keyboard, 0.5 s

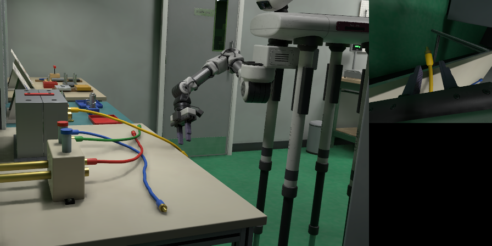R 22 406 1581, 10 82 -57, 64 -49 -59, 35. Base. Camera 1281, 1 21 98, 100 -6 0

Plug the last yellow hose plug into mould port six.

> d2 f11 s4
